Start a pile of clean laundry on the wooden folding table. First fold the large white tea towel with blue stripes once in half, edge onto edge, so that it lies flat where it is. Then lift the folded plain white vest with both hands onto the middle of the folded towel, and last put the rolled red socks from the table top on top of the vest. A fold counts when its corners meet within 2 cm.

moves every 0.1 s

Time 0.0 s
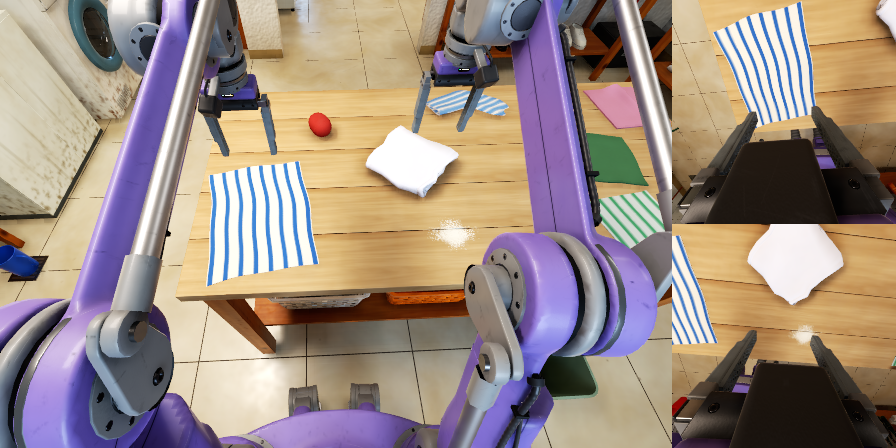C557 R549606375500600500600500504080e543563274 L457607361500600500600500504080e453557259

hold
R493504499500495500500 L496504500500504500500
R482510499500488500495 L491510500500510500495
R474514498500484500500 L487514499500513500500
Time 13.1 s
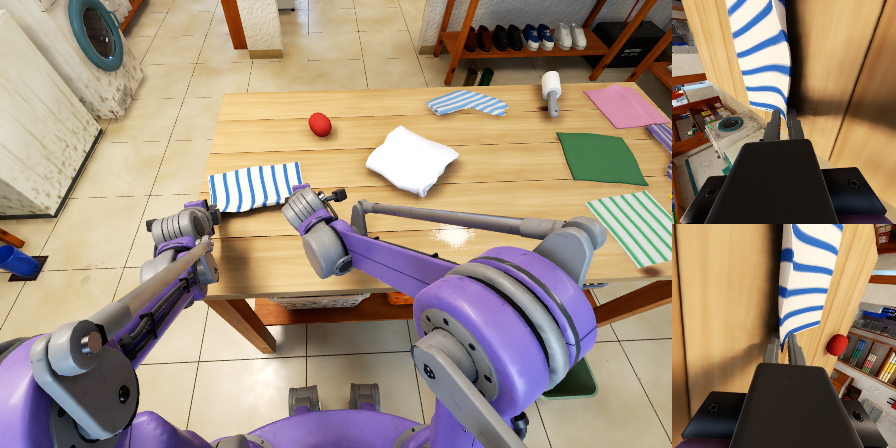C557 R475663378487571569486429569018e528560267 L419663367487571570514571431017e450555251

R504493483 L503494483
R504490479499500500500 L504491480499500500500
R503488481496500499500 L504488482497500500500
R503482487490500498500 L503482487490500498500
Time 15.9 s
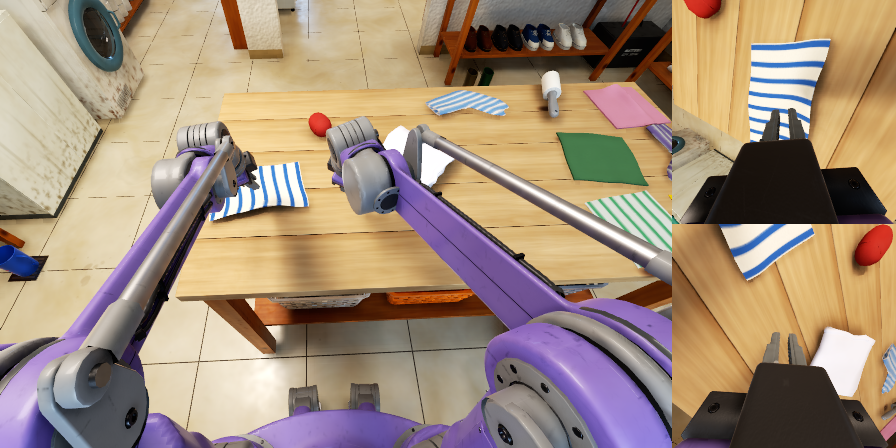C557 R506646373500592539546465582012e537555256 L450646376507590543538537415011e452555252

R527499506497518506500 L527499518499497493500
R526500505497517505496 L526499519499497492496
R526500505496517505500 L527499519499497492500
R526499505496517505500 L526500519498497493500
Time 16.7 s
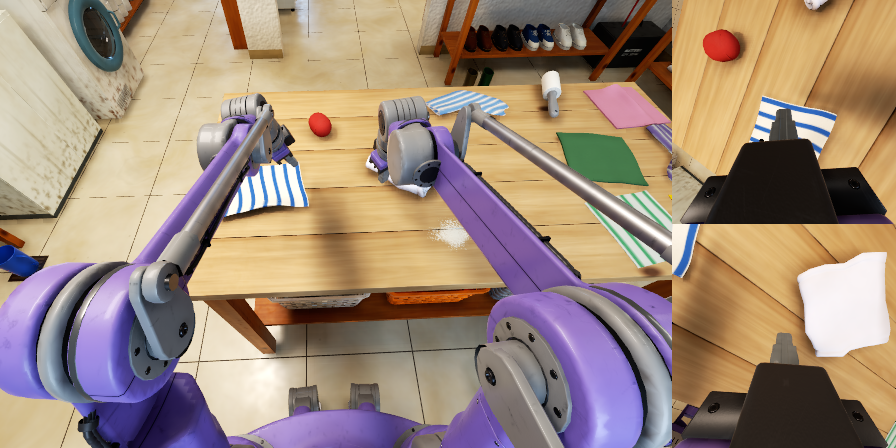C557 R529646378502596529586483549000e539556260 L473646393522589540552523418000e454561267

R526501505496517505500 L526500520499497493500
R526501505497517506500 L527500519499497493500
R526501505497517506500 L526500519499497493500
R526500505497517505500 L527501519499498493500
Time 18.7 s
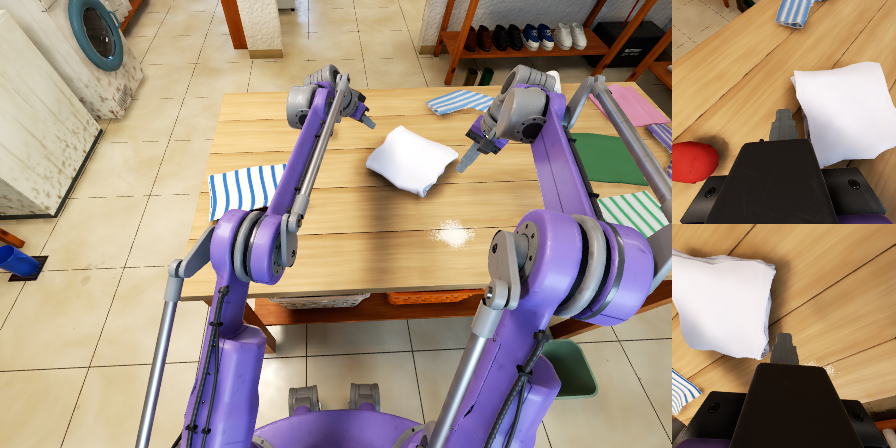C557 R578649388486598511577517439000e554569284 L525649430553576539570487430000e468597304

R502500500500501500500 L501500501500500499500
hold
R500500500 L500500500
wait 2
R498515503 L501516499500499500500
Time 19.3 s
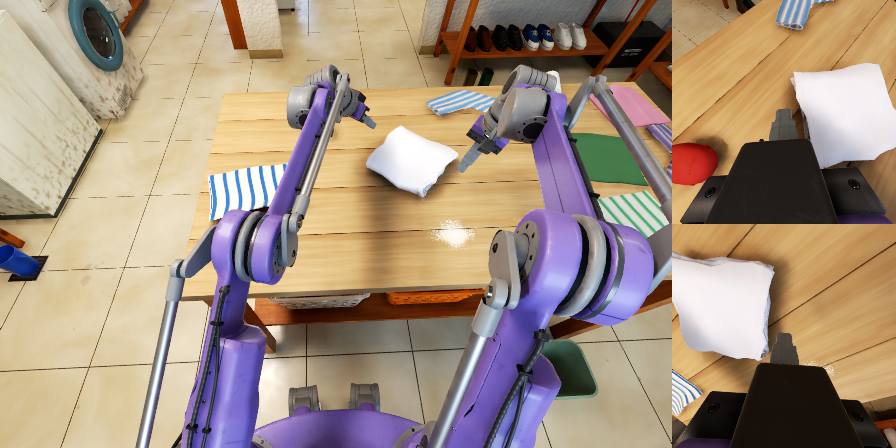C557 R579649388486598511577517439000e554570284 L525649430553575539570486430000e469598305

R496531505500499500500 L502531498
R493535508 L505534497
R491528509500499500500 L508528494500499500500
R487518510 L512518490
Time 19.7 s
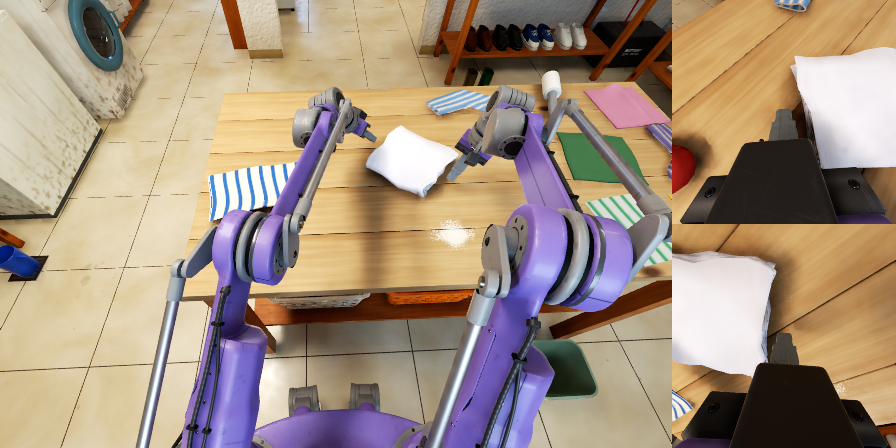C557 R576662391486598511578517440000e554573288 L527662428553575540571486431000e469597304

R485508511 L515508488
R484502511 L515502488
R486498511 L513498489
R487488508 L510488491
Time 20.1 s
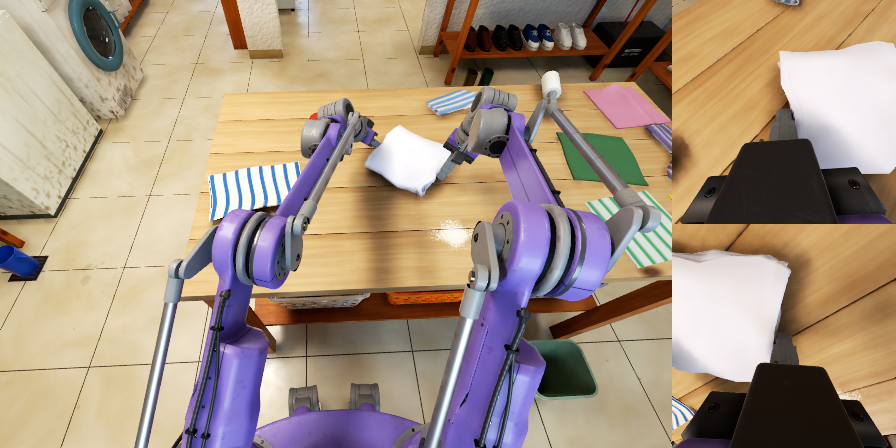C557 R571664395488599510578516439000e553576291 L531663425551575541573488432000e471593302

R487477505501499502500 L508477492
R484468503501497502500 L501468491499500499500
R481467502501496502500 L494467490499499499500
R485478502 L496478492
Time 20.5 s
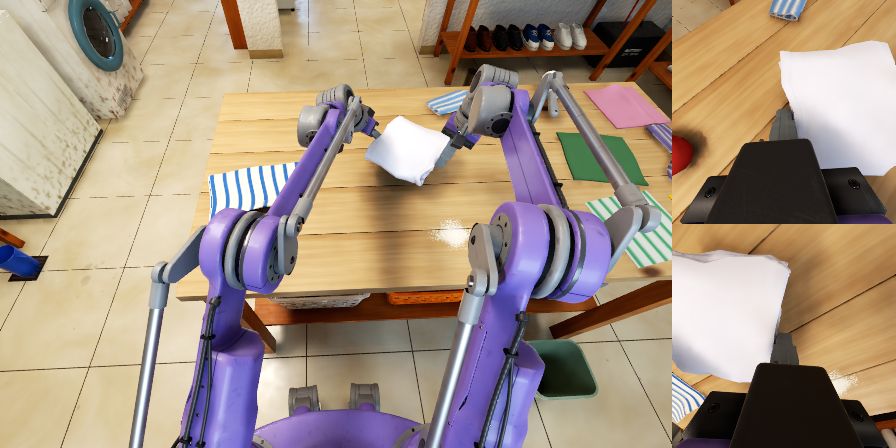C557 R567652395488599509580515442000e551574290 L529652423550576543574489434000e469587298

R491492502
L505499498
R497500502 L505499498499500499500
hold
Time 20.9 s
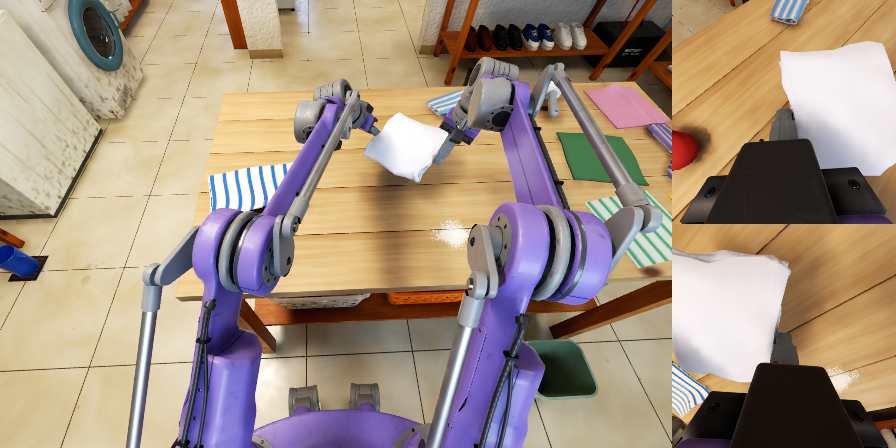C557 R566650396487599509580516442000e551573289 L529650422550576542574488434000e469586296

L503499498499501499500
hold
R496499501501499501500 L499500498499500499500
R484496499501496501500 L484496493500497499500
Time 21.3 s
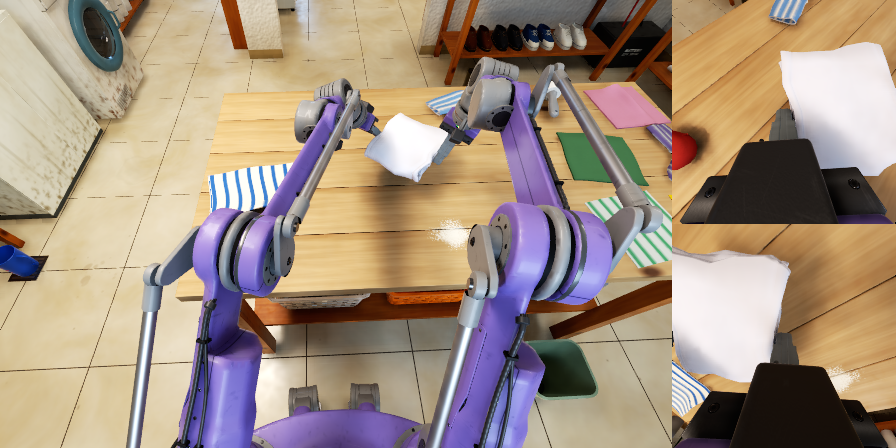C557 R565650396486599509580517443000e551573289 L529650421550576542574487434000e469586296

R470493498501493501500 L467493488500493499500
R460494497500491500500 L456494484500491500500
R457497497500489500500 L452497483500490500500
R456499497500489501500 L451499482499490499500
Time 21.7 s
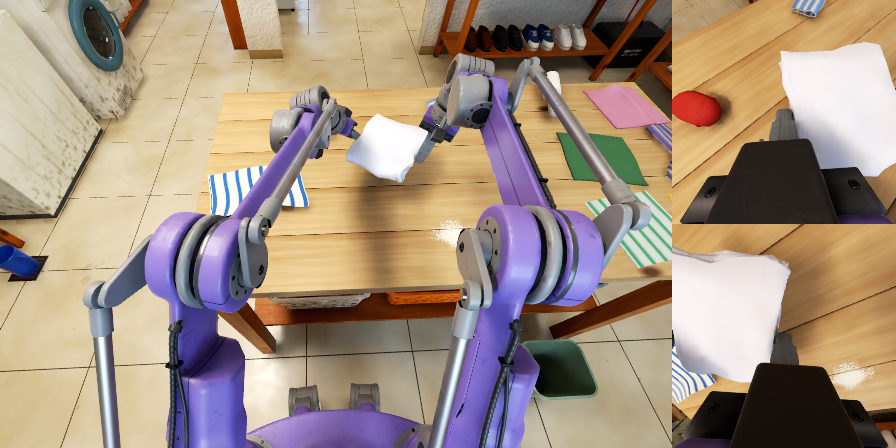C557 R551648395485599508587516453000e547572288 L512648416545575549582487444000e463574287

R455499497500489501500 L451499482499490500500
R454499497500489501500 L450499481499489500500
R454499497501489501500 L449499481500489500500
R453500497501489501500 L449500481500489500500
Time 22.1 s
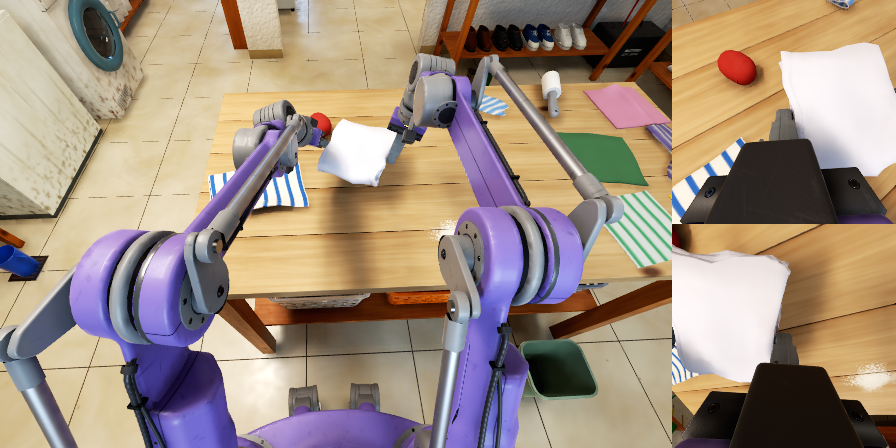C557 R531648394484599505593517468000e541571287 L490648408536575555590487458000e456566277

R453500497500488500500 L450500481499489500500
R453499498500488500500 L450500481499489499500
R452499498500489501500 L449500481500489499500
R450500498500489501500 L449499480500489500500
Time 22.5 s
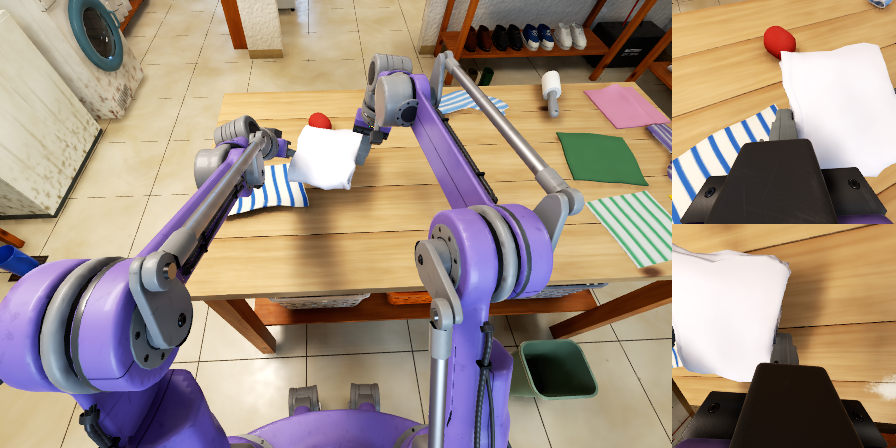C557 R511648393484599503597517484000e535572289 L468648400527575560595486473000e452561268

R450500497500488501500 L449499480500489500500
R449500497500488501500 L450500480500488500500
R449500498500489501500 L450500481499488500500
R449501498500488501500 L450501480499488500500
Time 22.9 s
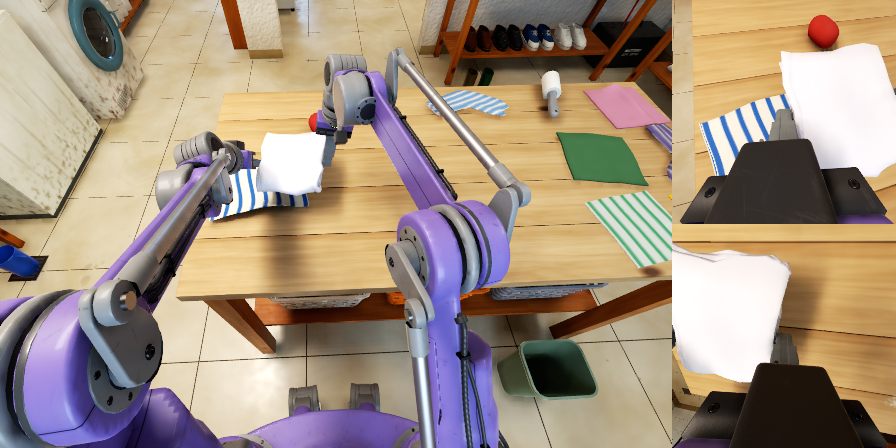C557 R489648392483599500599517501000e527577292 L446648392516575564599487490000e450558260

R450504498500488501500 L451504480500488500500
R456511498500490501500 L457510483500490500500
R463517498500492501500 L464517486500492500500
R472522499500494500500 L473522490500494500500
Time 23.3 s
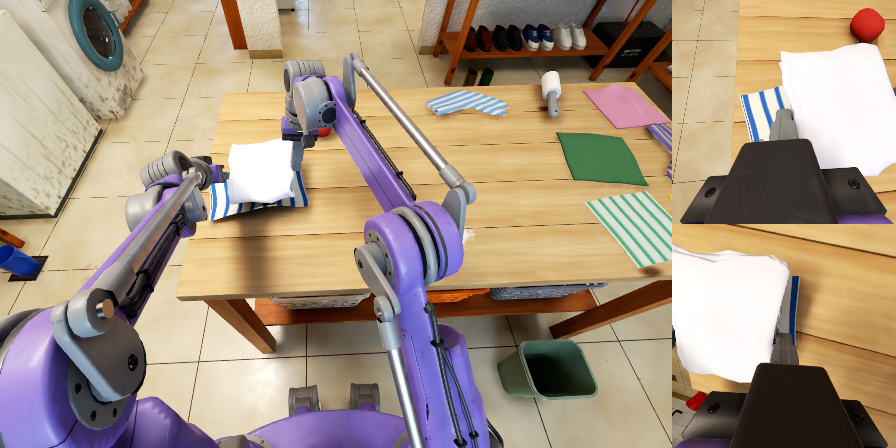C557 R470652391483599497597517516000e519584297 L427652384507575566599487505000e448557257

R480524499500496500500 L481524493500496500500
R489523499500498501500 L490523496
R497520500 L497520499
R500512500 L500512500499499499500
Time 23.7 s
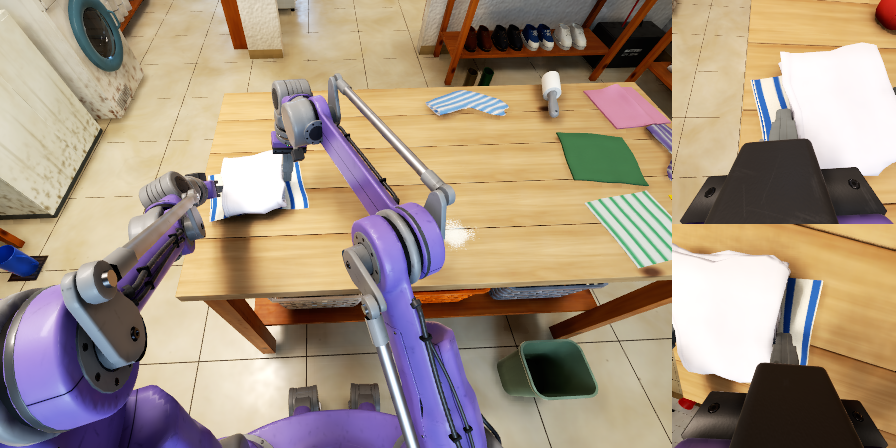C557 R465662391483599496596517520000e517587299 L422662382504575566599487508000e446559262

R501504500 L499504500
R507499501 L492500498500500500500
R515498503 L485499497
R519498504 L482498496
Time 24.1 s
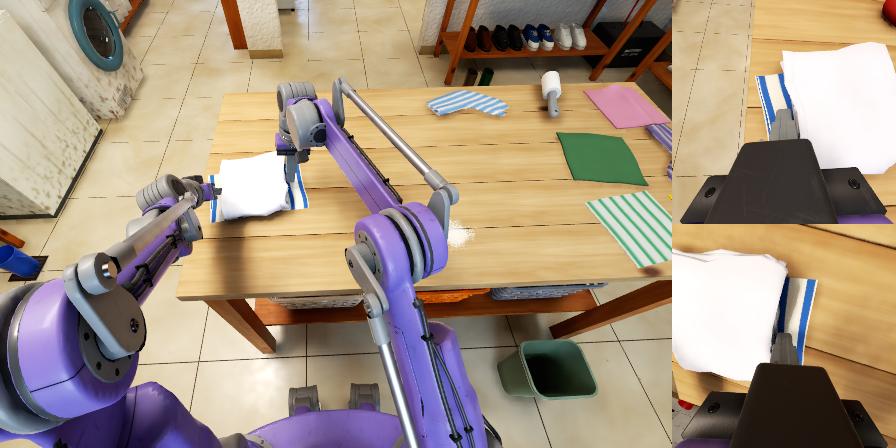C557 R468663392483598496596518520000e518587299 L419663382504575566599487509000e445559263

R518496504 L483495496
R515484503 L485483497
R512471503 L488471498
R510463502 L491463497
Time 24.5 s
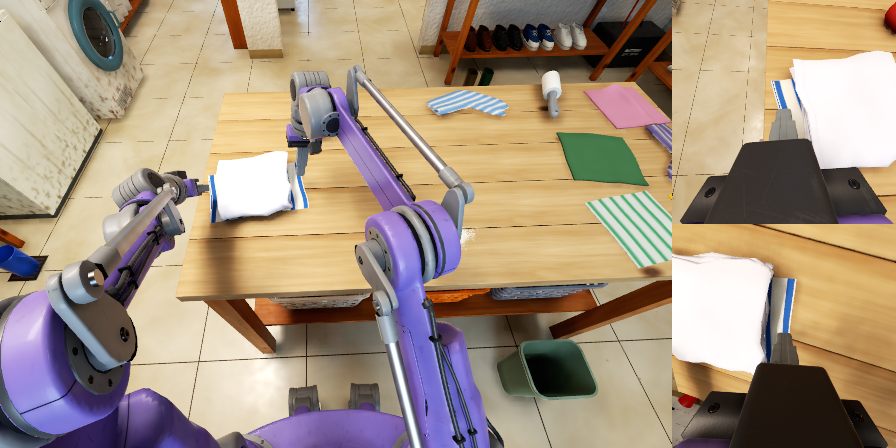C557 R475656393483598496596518520000e521585298 L412656380504575565599487509000e445558259

R508463501 L493464498
R504477501 L495477499
R501493501
hold
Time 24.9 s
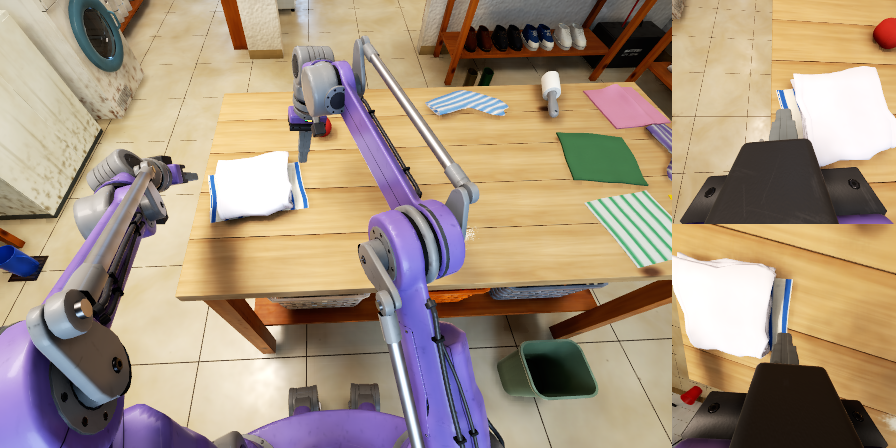C557 R477646394483598496596518520000e521584298 L410646380504576565599487509000e447556254

R500500500
R501500502501499500528 L500499500500500500528
R504499516508498501500 L495497499
R507498531514497502540 L489495497500500500540
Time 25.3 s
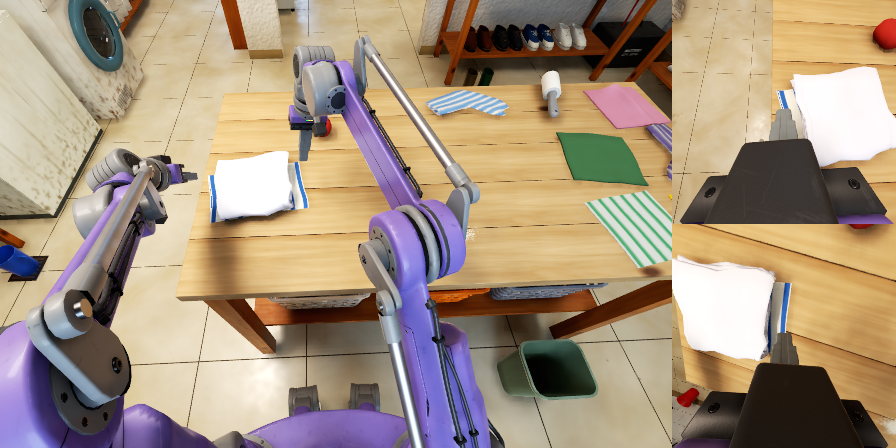C557 R477646396482598501596517522000e522584298 L409645380504575565599487509000e447556254

R509498537517496502540 L487495496500500500540
R510499538518496502540 L486495496500500500540
R510500537518496502540 L487494496500500500540
R509501537518496502538 L487494496500500500538
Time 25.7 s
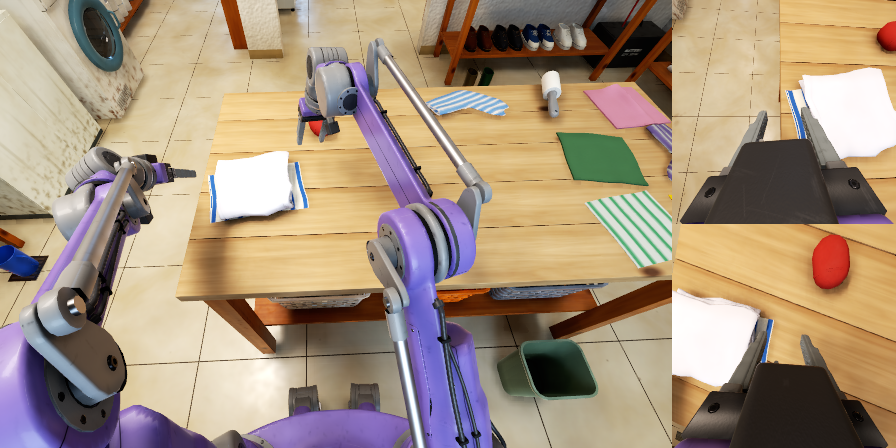C557 R482645413479595524594513532056e524583298 L403643378504575565599487509056e447556254

R509501537518495502500 L487494496
R509502537517495502500 L487494496
R509503537517496503500 L486494496
R509504536517496503500 L487494496
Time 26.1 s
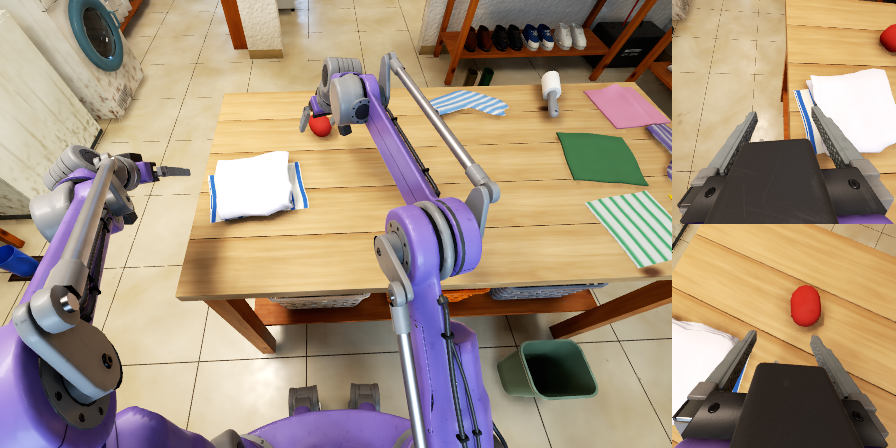C557 R486646429473585546591506541080e527584299 L398640376504575565599486509080e446556254

R508503531515497502500 L489495497
R506503524512497501500 L492496497
R504502516508498501500 L494498498
R502501509505499501500 L496499499
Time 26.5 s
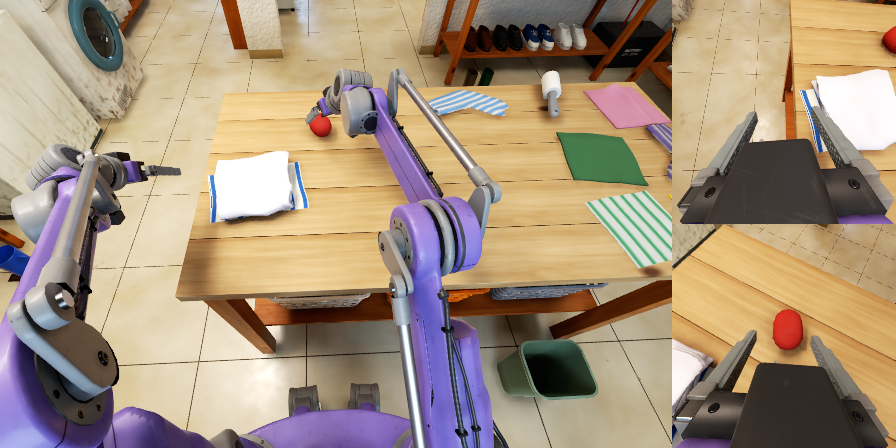C557 R488647440469575559589501545080e529587301 L394638375504575565599486509080e445556254

R501501504
hold
hold
hold
